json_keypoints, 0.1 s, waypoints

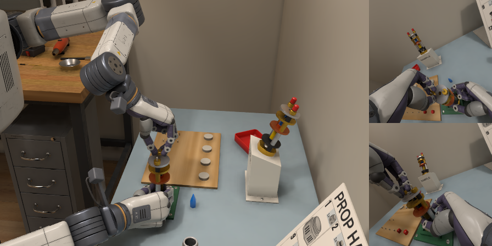R 539 -107 864, 5 93 -36, 99 -1 12, 7, tips 22 31 124, 17 63 125, 6 43 72, -10 40 64, -21 39 58. L 537 -83 964, 2 0 -100, -94 -35 -2, 5, tips 15 -37 124, 24 -56 125, 6 -57 125, -10 -43 56, -22 -42 51. Base. Camera 677 -841 1475, -9 86 -50, 99 11 1
{"right": {"points": [533.0, -218.9, 906.8, 525.7, -106.7, 862.5, 552.9, -107.0, 865.8], "thumb": [21.9, 30.6, 123.8], "index": [17.0, 62.7, 124.9], "middle": [5.8, 43.4, 72.1], "ring": [-10.1, 40.0, 64.5], "little": [-21.1, 38.9, 58.2]}, "left": {"points": [534.6, -83.2, 1084.0, 525.5, -87.2, 963.8, 548.8, -78.5, 964.3], "thumb": [14.9, -36.9, 124.2], "index": [24.2, -56.5, 125.4], "middle": [5.6, -57.0, 124.9], "ring": [-10.1, -42.6, 55.9], "little": [-21.9, -41.7, 50.7]}, "base": [0.0, 0.0, 0.000]}

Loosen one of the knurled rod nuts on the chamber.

{"right": {"points": [533.4, -217.9, 896.3, 524.9, -106.8, 849.5, 553.0, -107.0, 852.5], "thumb": [14.8, 29.6, 123.9], "index": [15.0, 63.4, 125.1], "middle": [6.7, 43.5, 70.9], "ring": [-10.3, 40.2, 64.3], "little": [-21.0, 39.3, 57.6]}, "left": {"points": [537.7, -84.2, 1082.9, 531.4, -88.5, 962.7, 548.4, -78.1, 963.1], "thumb": [16.6, -48.5, 120.7], "index": [22.4, -50.7, 123.4], "middle": [5.5, -51.2, 122.4], "ring": [-9.6, -41.5, 57.0], "little": [-21.3, -40.8, 51.4]}, "base": [-0.4, 0.0, 0.000]}
